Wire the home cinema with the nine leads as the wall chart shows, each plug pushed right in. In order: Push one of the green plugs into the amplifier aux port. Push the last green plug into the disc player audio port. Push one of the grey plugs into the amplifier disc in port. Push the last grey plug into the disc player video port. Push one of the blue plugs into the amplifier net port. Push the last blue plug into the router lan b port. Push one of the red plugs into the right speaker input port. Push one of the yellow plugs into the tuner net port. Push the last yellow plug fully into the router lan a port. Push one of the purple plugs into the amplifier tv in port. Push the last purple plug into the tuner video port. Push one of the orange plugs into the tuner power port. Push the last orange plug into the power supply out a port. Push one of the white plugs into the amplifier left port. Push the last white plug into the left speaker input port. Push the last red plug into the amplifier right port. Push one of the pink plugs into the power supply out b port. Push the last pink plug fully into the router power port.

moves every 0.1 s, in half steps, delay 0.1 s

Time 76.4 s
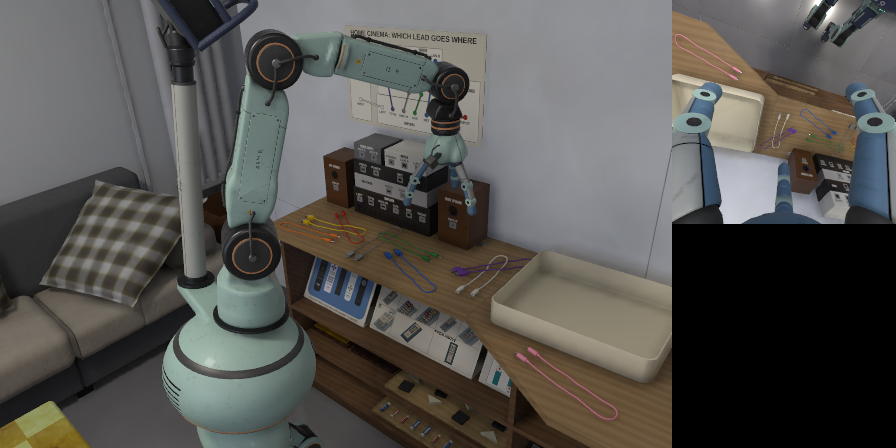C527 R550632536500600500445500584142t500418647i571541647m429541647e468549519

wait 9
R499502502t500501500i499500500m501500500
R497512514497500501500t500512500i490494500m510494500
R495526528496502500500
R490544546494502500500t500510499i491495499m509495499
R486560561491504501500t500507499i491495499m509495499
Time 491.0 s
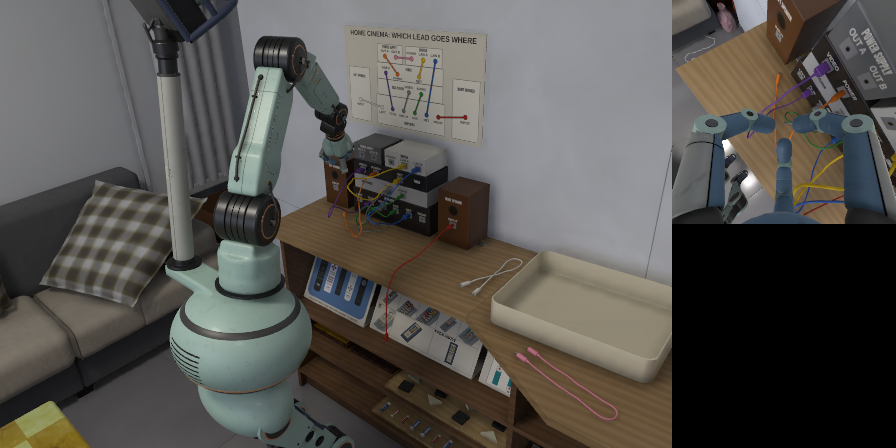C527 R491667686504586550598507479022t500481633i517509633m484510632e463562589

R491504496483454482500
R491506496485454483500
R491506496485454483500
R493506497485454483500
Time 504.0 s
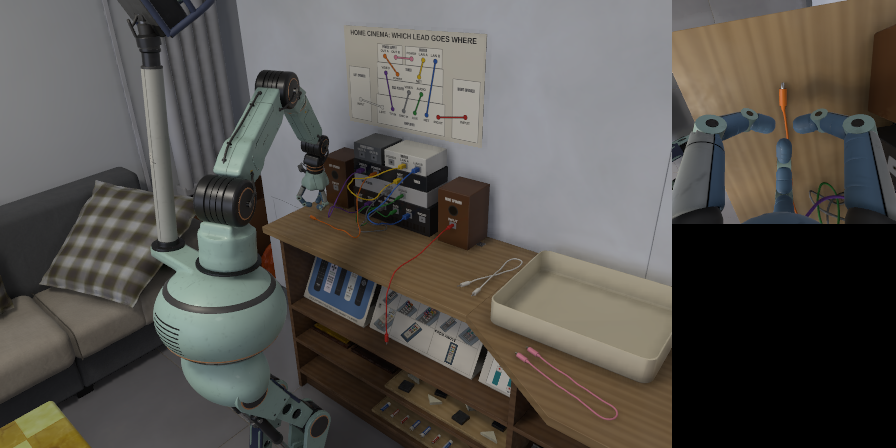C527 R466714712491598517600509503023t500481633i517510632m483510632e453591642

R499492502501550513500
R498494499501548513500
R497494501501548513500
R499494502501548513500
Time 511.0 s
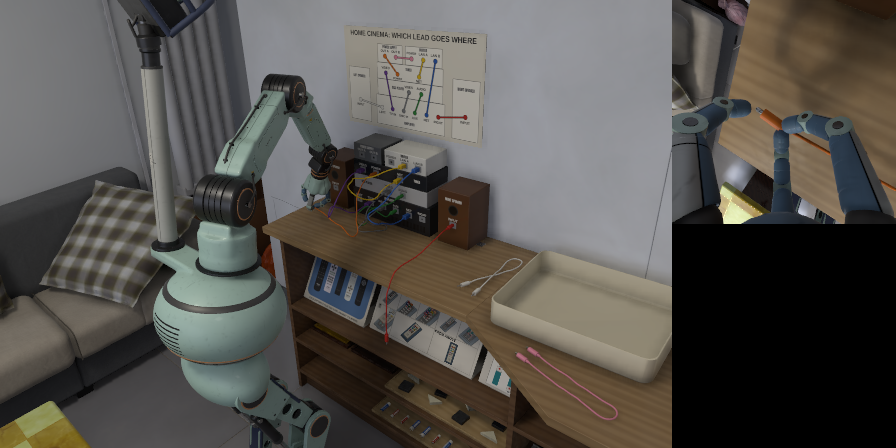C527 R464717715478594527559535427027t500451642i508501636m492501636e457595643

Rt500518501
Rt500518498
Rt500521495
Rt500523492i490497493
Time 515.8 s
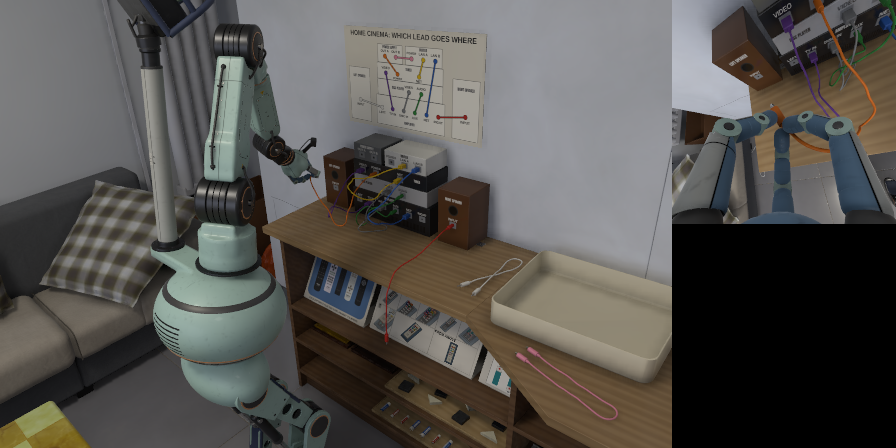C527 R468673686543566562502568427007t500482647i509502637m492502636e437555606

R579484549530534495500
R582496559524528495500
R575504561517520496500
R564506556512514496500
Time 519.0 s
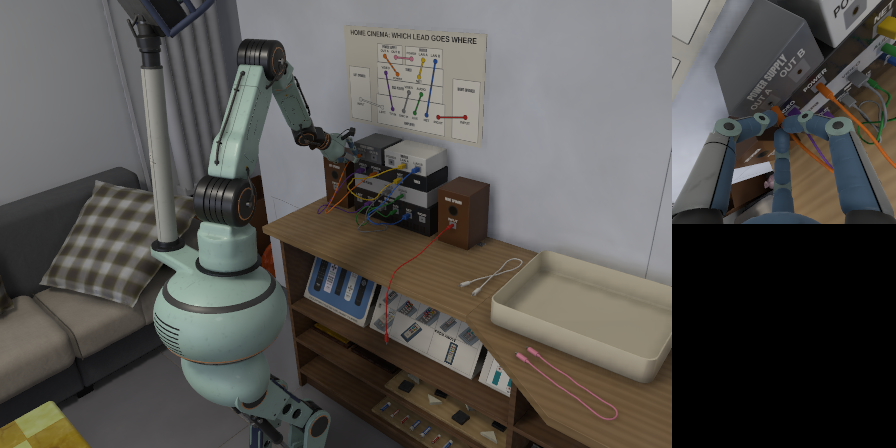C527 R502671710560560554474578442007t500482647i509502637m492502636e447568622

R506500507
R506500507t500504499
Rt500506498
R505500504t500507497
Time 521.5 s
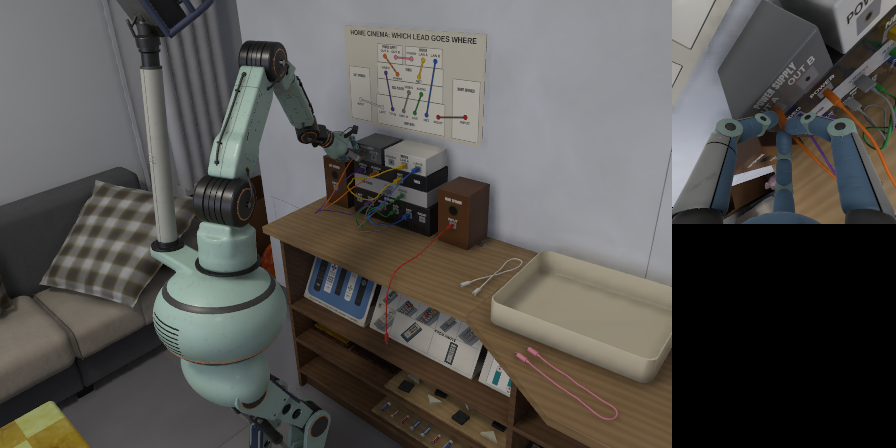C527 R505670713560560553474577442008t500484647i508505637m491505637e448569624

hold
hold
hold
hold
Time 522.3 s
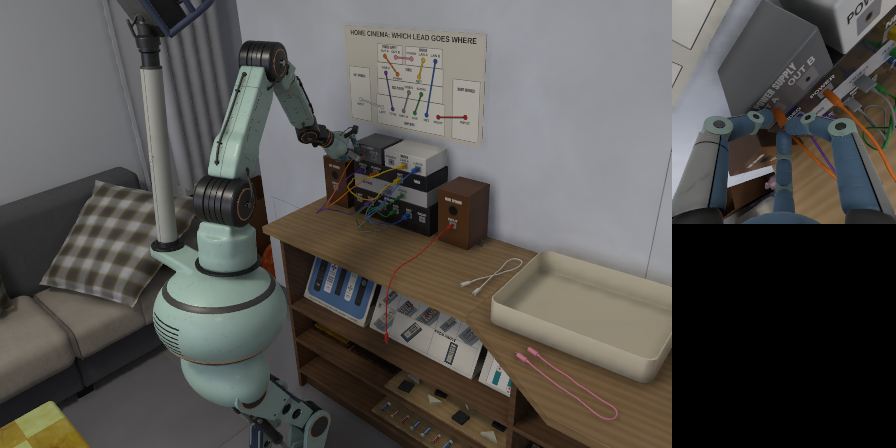C527 R505670713560560553474577442014t500475643i508506636m491505636e448569624

R496488498499498497500t500502495
R488476487497496497500
R482468469491490494500t500505500m505498496
R484464455485484490500t500504500i497498498
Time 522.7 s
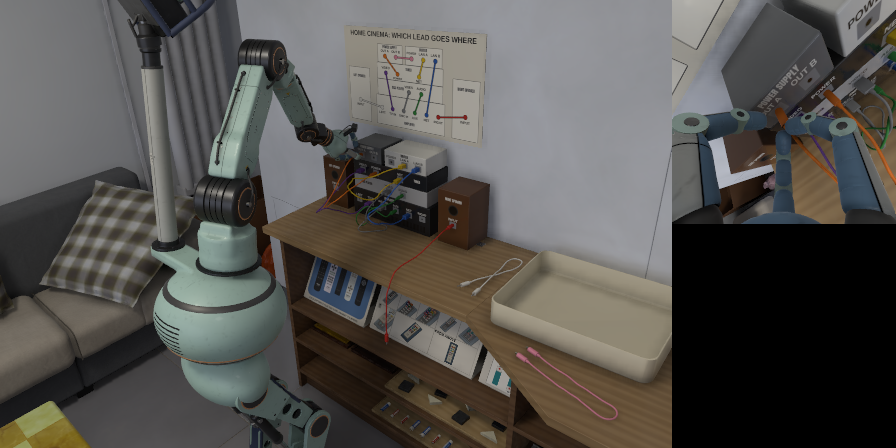C527 R504668712560560554476577441014t500472633i508504635m492504636e447567622

R497472449477474486500t500504500
R511482451472468484500t500504500
R521490453469466481500t500504500i503502499m498502499
R526496452469464481500t500504500i510507499m490507499
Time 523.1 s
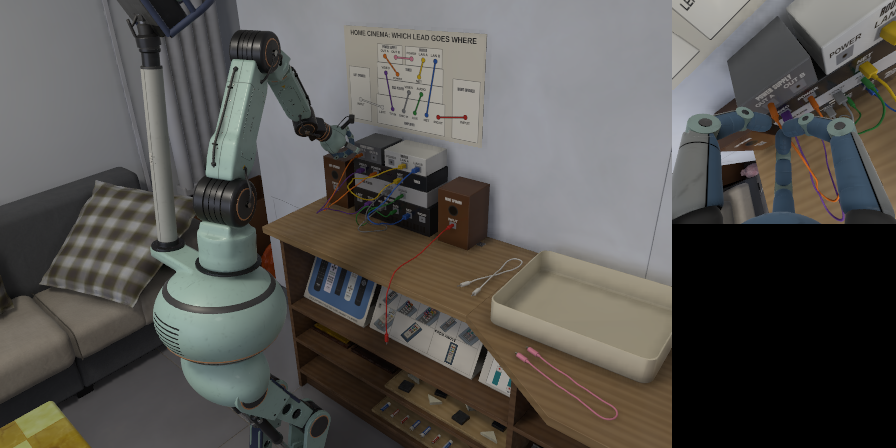C527 R503662702556562555495568427009t500477633i506503634m493503634e446560611

R528500453469464481500i510506499
R533502451470466483500
R544502434474474494500
R556504415478486506500
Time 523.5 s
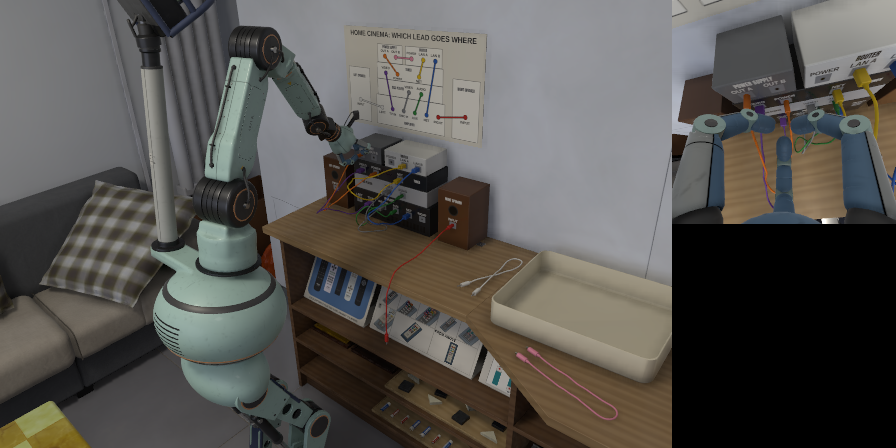C527 R509661692551567554525549416020t500481633i515509632m485509633e447557605

R564510405486498518500
R567518404490506524500
R564522407486496518500
R557524418479480509500
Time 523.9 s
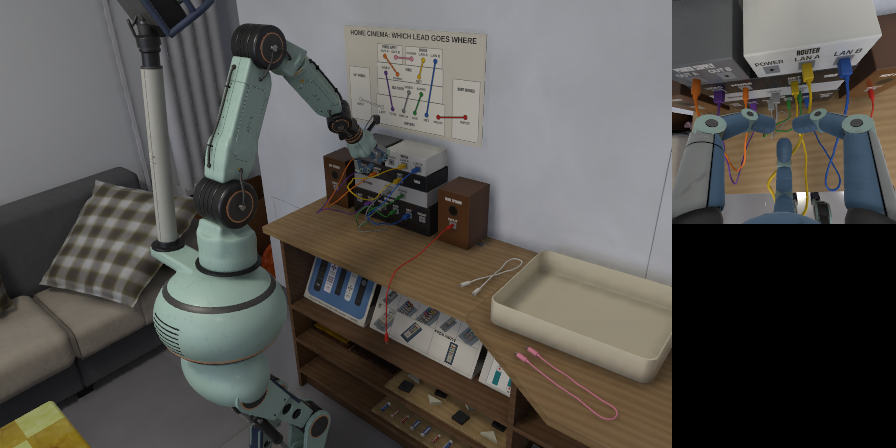C527 R521663672540578548524541412022t500481633i517509632m483510633e451555597

R548522431477466499500
R536520448475460492500
R529518456476458490500
R527518459476456490500
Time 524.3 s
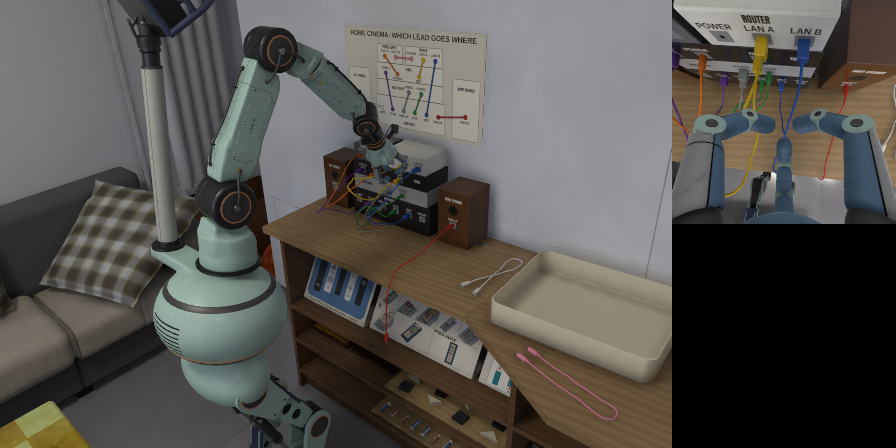C527 R531668657529586542543527414022t500481633i517509632m483510633e458557595

R527518459478456491500
R529520460477456493500
R529520460477454493500
R529520460479454494500
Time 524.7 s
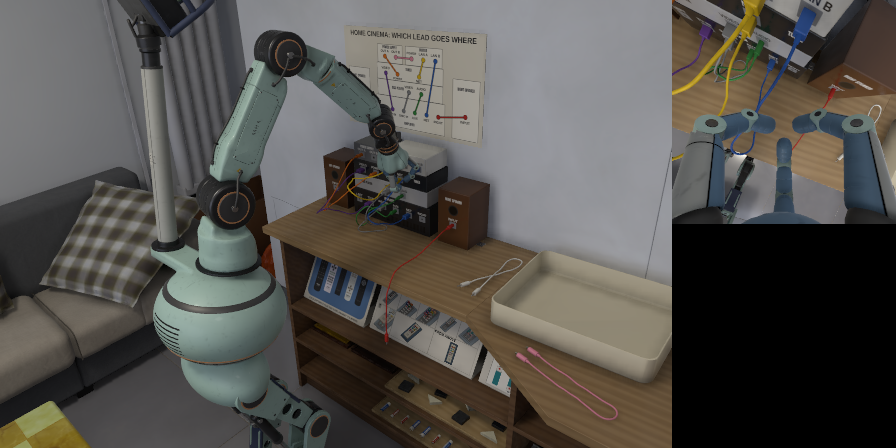C527 R538673647521592534574508433022t500481633i517509632m483510633e465561595

R529520460480456496500
R530522463480456496500
R530520463479454498500
R528520462481454499500
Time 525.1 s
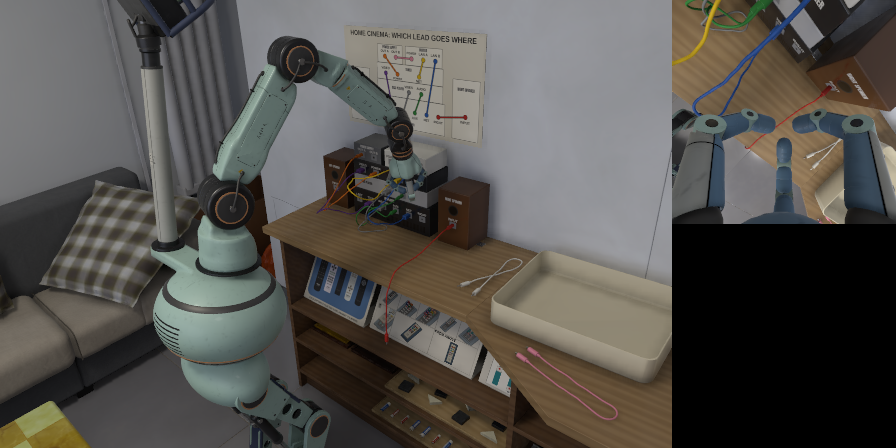C527 R544677638513596526593497462022t500481633i517509632m483510633e473565595

R529522460481452499500
R527522459480452501500
R527524461482454501500
R527524461484454502500
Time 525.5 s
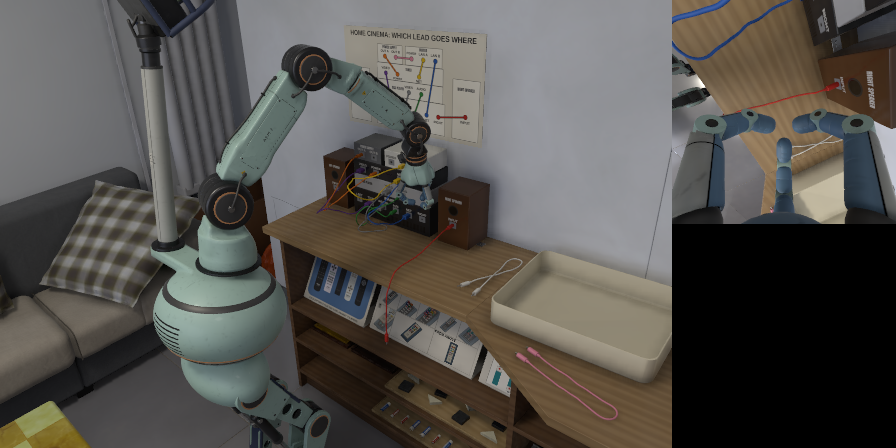C527 R549681630506598517600495494022t500481633i517509632m483510633e478570595

R527524461483454504500
R528524462481454505500
R528526462483452506500
R526524463484454507500
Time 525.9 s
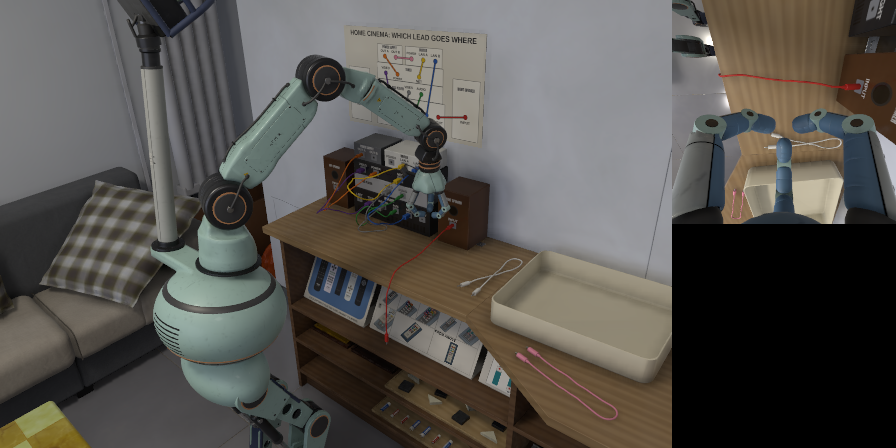C527 R555687621499600505596499529022t500481633i517509632m483510633e486577595

R523524464484458507500
R524522469484462507500
R521518474488466508500
R517516479491472507500
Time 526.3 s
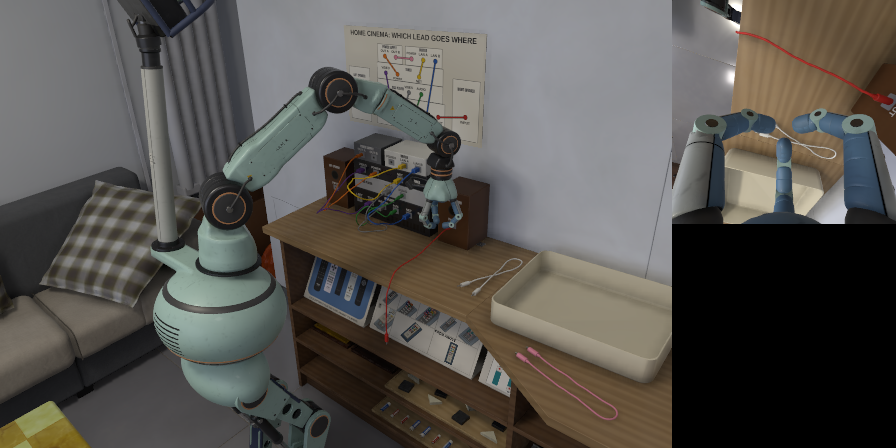C527 R560692613494600493581509558022t500481633i517509632m483510633e493584596

R514516482491476505500
R510512485492482503500
R506506491495490502500
hold
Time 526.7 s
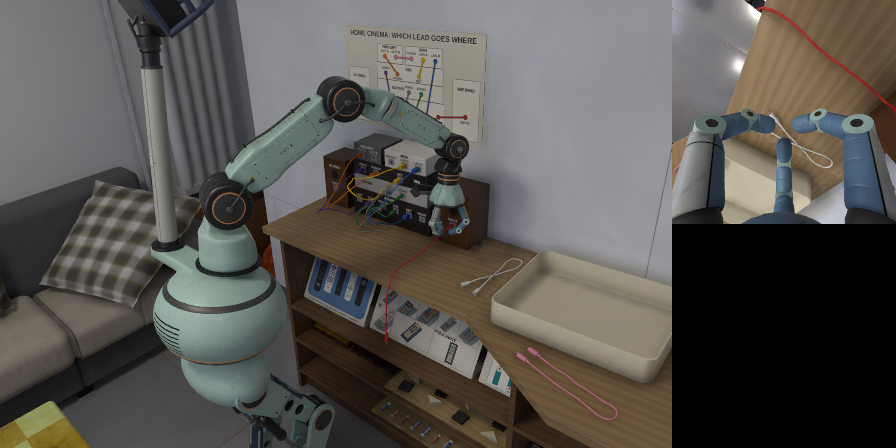C527 R563695608491599485569517571022t500481633i517509632m483510633e496590596

hold
hold
B500496500
B500489500
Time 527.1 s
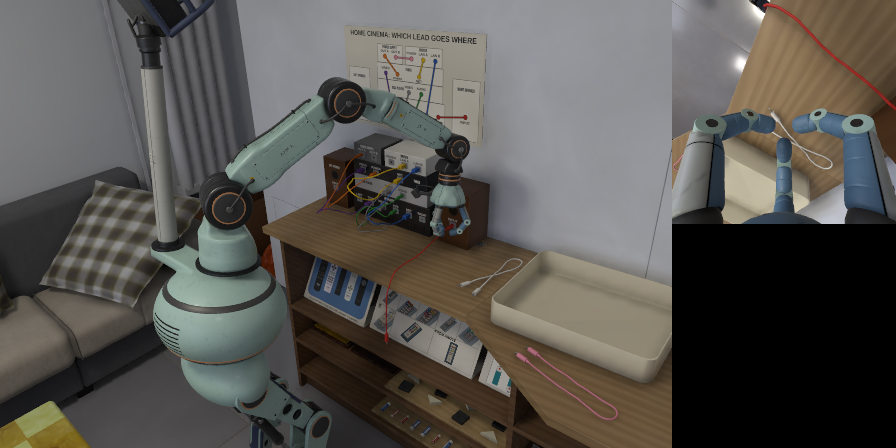C527 R563695608491598484567518572022t500481633i517509632m483510633e497590596

B499482500
B499476500
B499471500
B500468500
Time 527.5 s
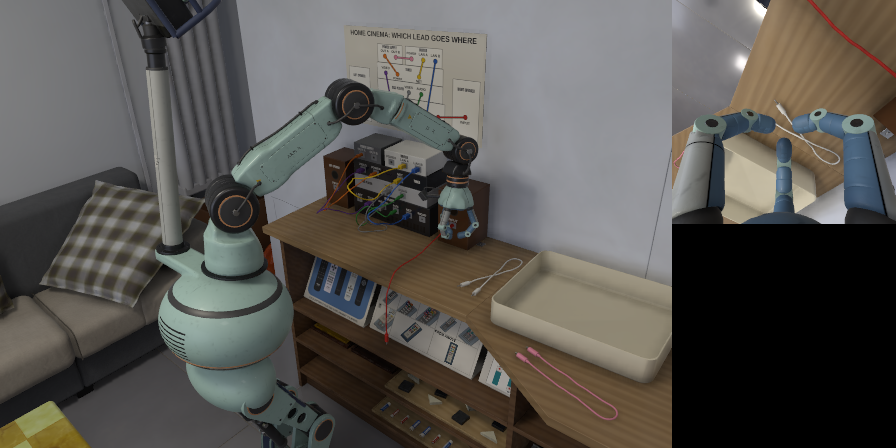C527 R569695602491598484567517572022t500481633i517509632m483510633e501590591

B500467500
B499468500
B499471500
B499475500
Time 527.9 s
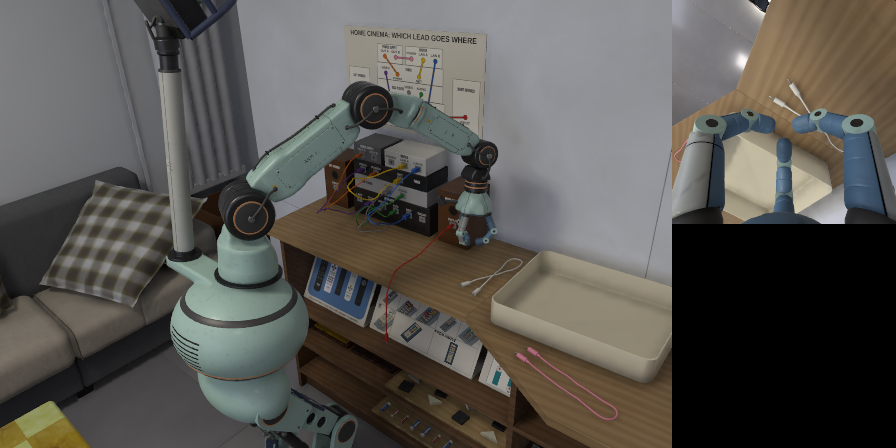C527 R580695591491598484567517572022t500481633i517509632m483510633e514590579

B500481500
B500488500
hold
hold
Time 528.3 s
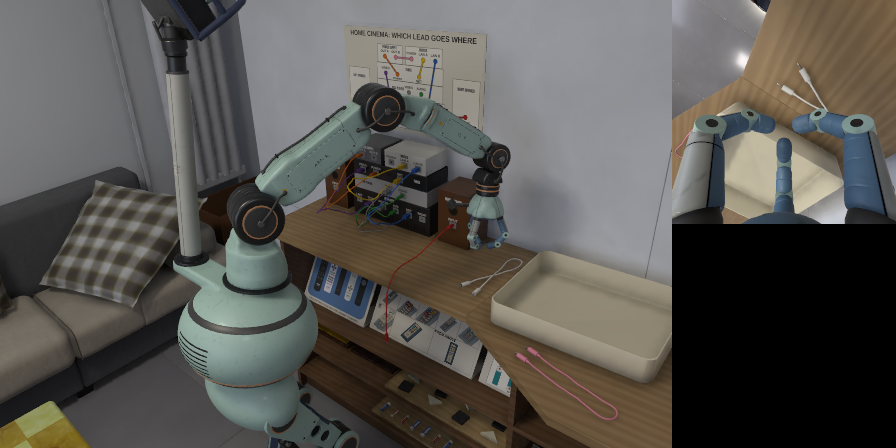C527 R585695587491598484567517572022t500481633i517509632m483510633e518590575

hold
hold
hold
R501514498499500502500
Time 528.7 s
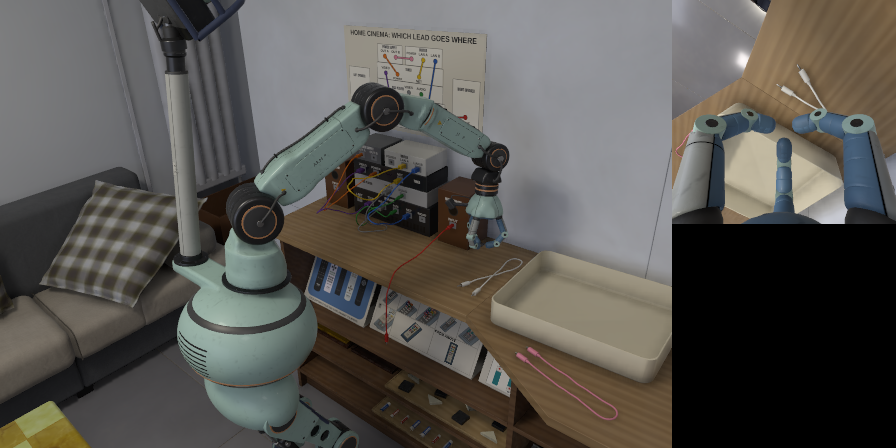C527 R584695587491598484567517572022t500481633i517509632m483510633e517590575

R500528500498500504500
R501546498499500508500
R503558497498500510500
R502564496497500507500
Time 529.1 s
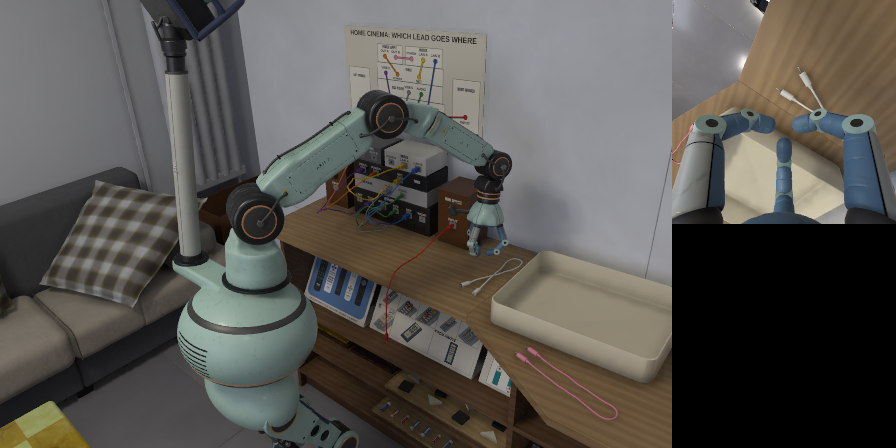C527 R584702587487598483567521572022t500481633i517509632m483510633e520595576

R501562498498500506500
R501556498
R503548499
R502536501
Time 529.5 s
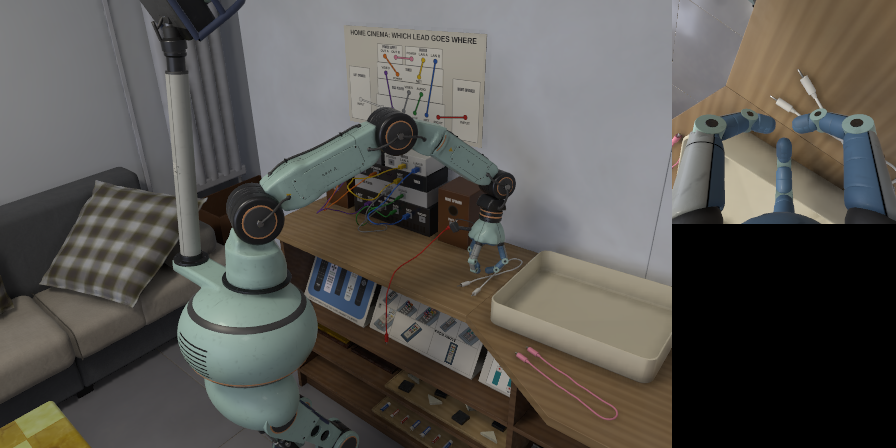C527 R585715586483597482566525571022t500481633i517509632m483510633e525606577

R500526500
R500514500
hold
hold
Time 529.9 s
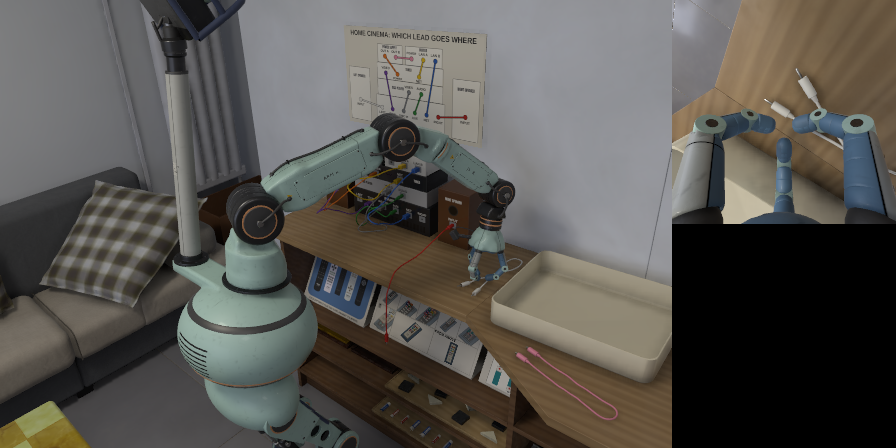C527 R585720586483597482566524571022t500481633i517509632m483510633e527610577

hold
Rt500478508
Rt500475509
Rt500476507
Rt500487502
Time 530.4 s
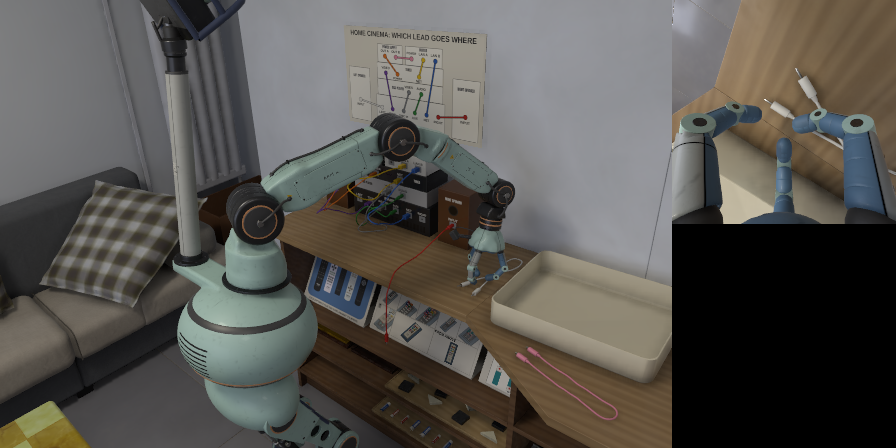C527 R585720586483597482566524571038t500457641i517509632m483510633e527610577

Rt500493501
Rt500497500
Rt500500499
hold
Rt500502499
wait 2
R499514497
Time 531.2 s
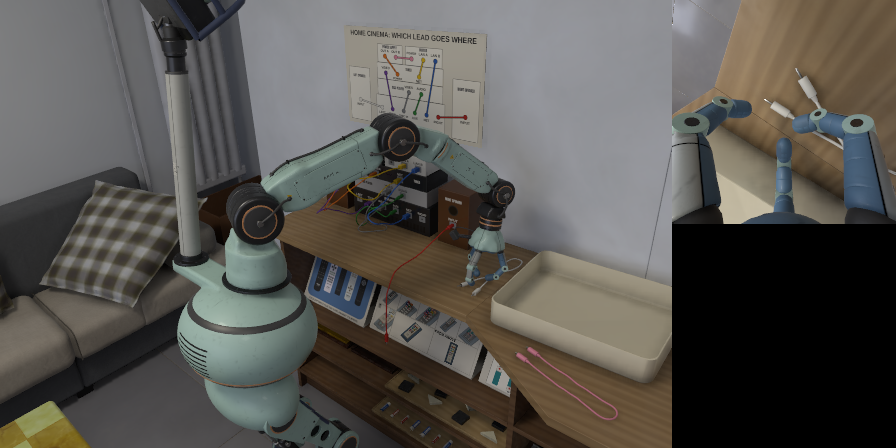C527 R585720586483597482566524571041t500453641i517509632m483510633e527610577

R496528494500498500500
R495534496
R498532499
R500526500
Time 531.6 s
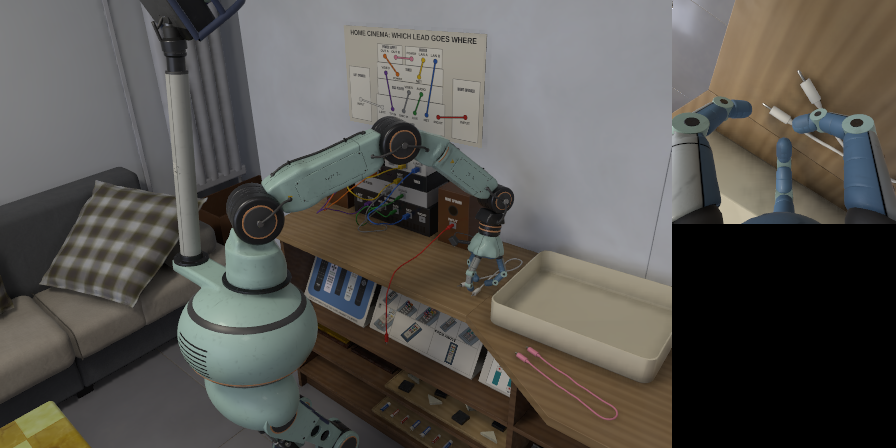C527 R584725585483597482565525572041t500453641i517509632m483510633e527612577

R498520499
hold
hold
hold
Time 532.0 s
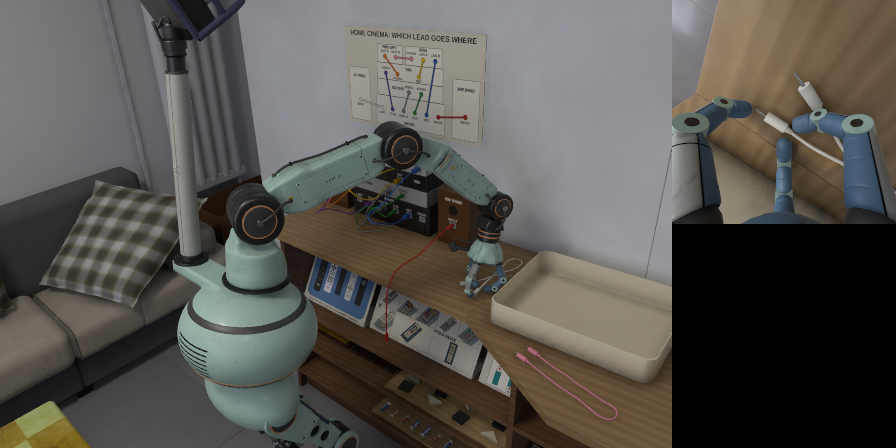C527 R584729585483597482565524572041t500453641i517509632m483510633e528615577

hold
Ri493496502m507496502
R500502500
Ri493496502m507495501
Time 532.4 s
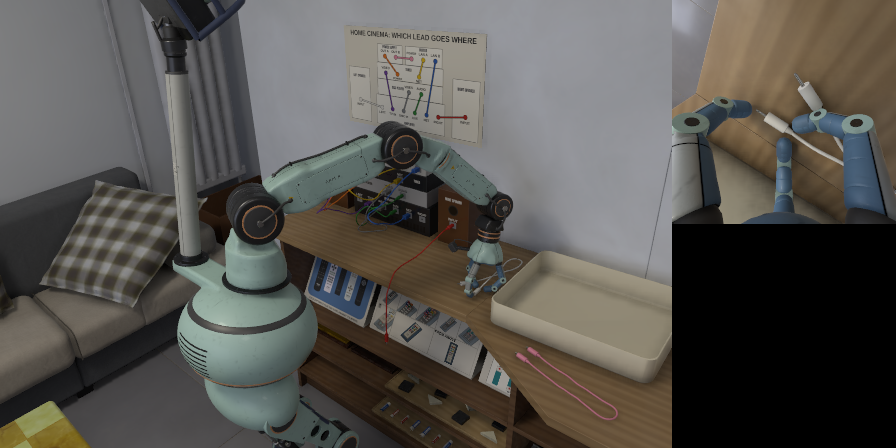C527 R584729585484597482565524572039t500453641i516509633m484509634e528615577

Ri492496500m509494497
Ri491495497m510494496
Ri490495496m510495496
Ri489496495m510497495
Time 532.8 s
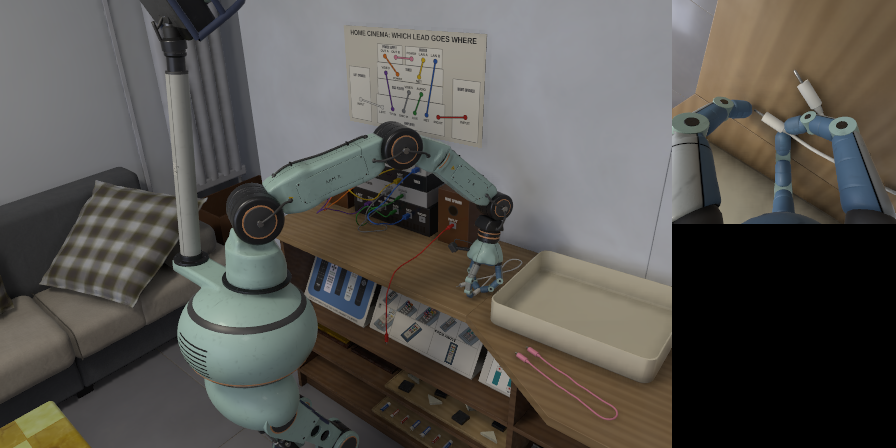C527 R584729585484597482565524572028t500453641i509503635m491503635e528615577

Rt500499500i489498495
hold
Rt500499501
hold
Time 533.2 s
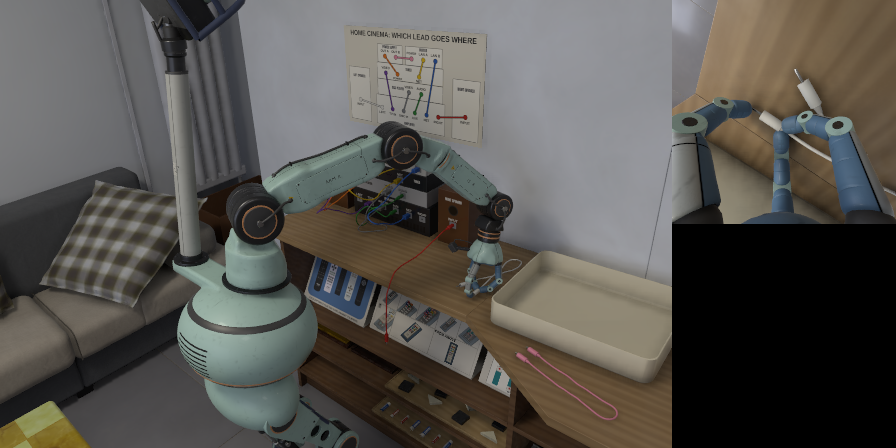C527 R584729585484597482565524572026t500452641i508501636m492501635e528615577

hold
R500486500
R500472500
R499460497
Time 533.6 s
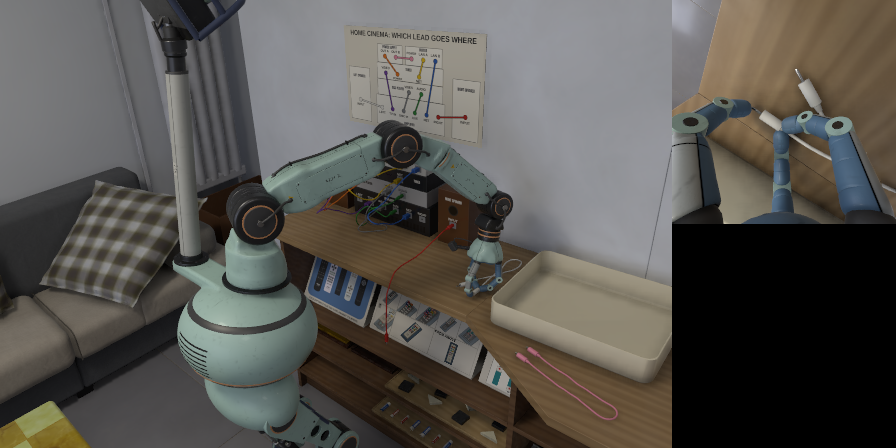C527 R584727585484597482565524572027t500452642i508501636m492501635e528614577

R499454497
R497460497
R497468497
R498482499
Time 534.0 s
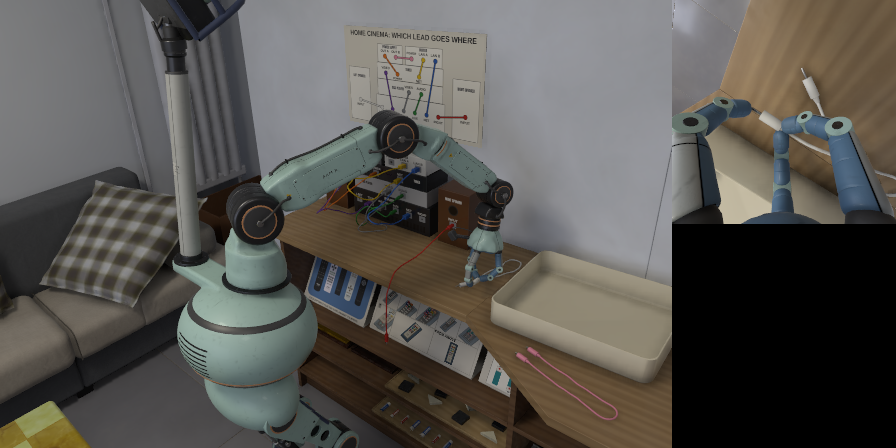C527 R583718585484597482565524572027t500452642i508501636m492501635e526606576

R500496500
hold
hold
hold
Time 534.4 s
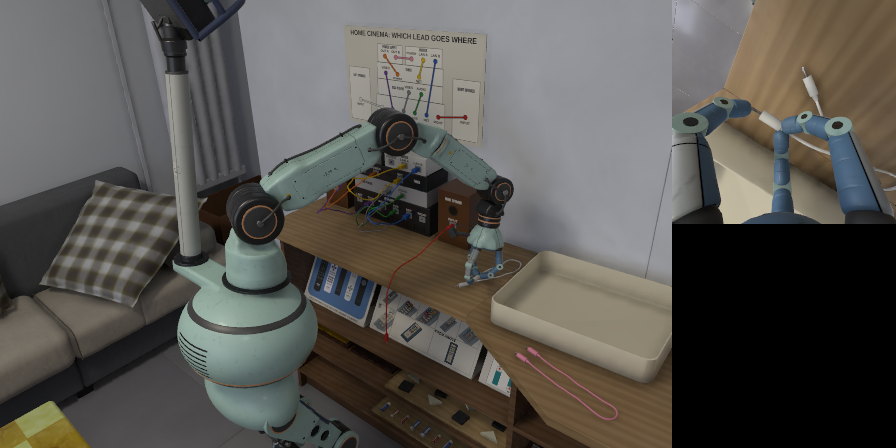C527 R583717585484597482565524572027t500452642i508501636m492501635e525606576

Rt500505499
Rt500524497
Rt500519501
Rt500518499
Rt500519497
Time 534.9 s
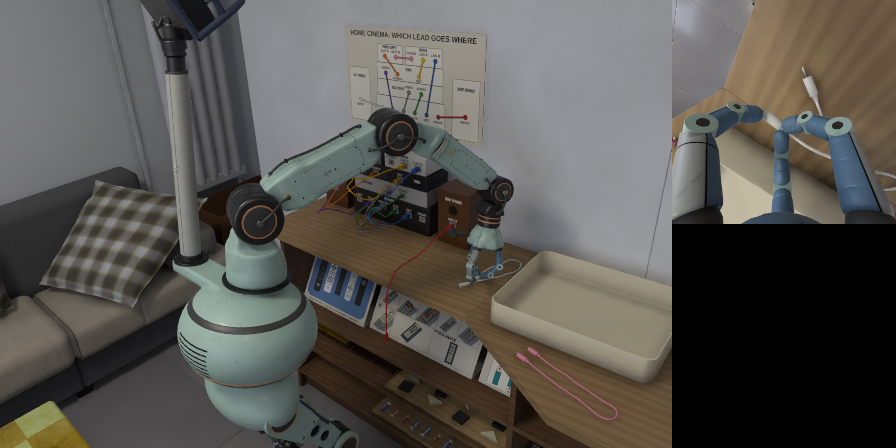C527 R583717585484597482565524572016t500468641i508502637m492501636e525606576

Rt500522493
Rt500523492i489495492m510496493
Rt500523492m509493493
hold
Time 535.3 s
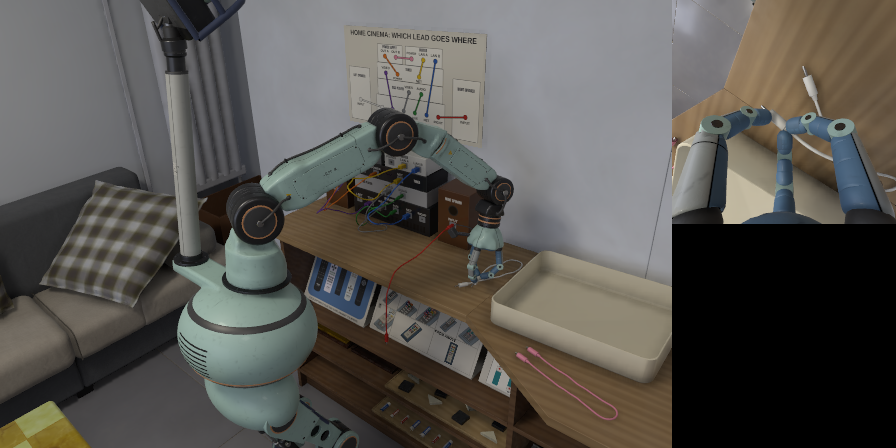C527 R583717585484597482565524572014t500476644i509507638m492506637e525606576

hold
hold
Rt500513498
Rt500512500
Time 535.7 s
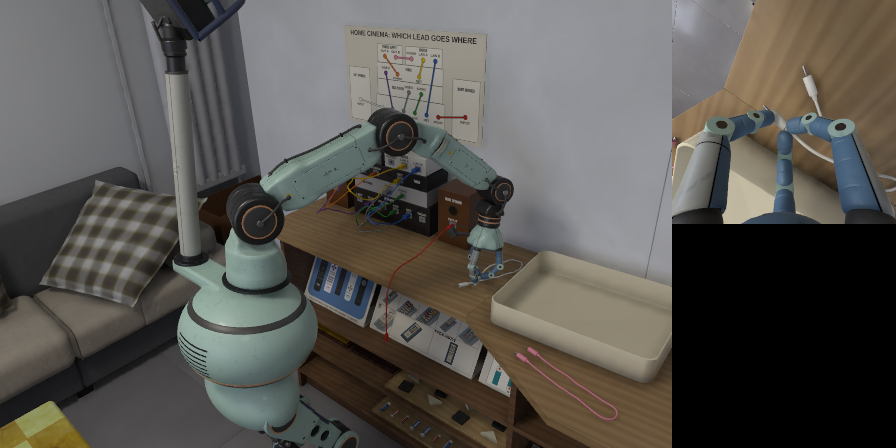C527 R583717585484597482565524572012t500479645i509507638m491506637e525606576

Rt500511501
Rt500515498i489494492m510494493
Rt500513496i490497493m511497493
Rt500511494
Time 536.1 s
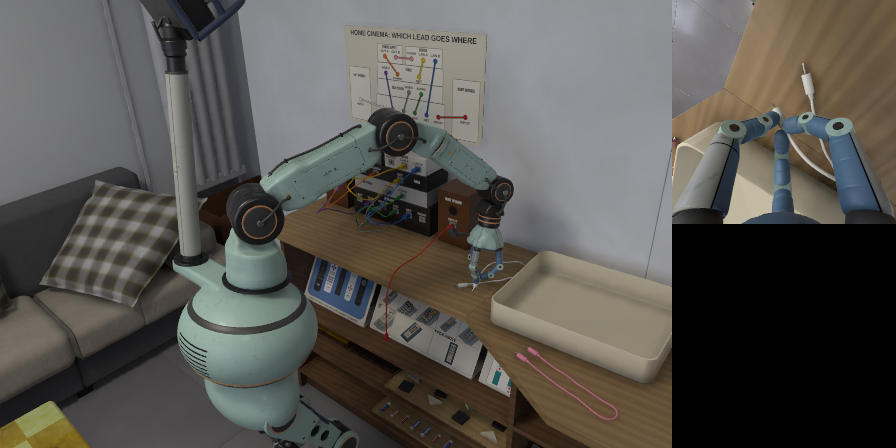C527 R583717585484597482565524572005t500486648i508503637m491502637e525606576

hold
hold
hold
hold
